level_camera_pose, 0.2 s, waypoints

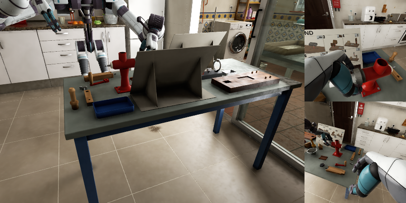R -563 147 1187, 29 94 20, 38 8 -92, 46, tips 22 25 153, 34 91 155, 9 91 155. L -63 298 1011, -51 85 -13, -38 -10 92, 32, tips 22 -21 153, 22 -90 155, 9 -56 78. Base. Camera 1230, 1 47 88, 100 -1 0
R359537547529594520538508408046t500500500i500500500m500500500 L484575503449585487462490592032t500500500i500500500m500500500 B500500500

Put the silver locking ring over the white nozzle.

L484574503447583486462491592017t503465492i505533491
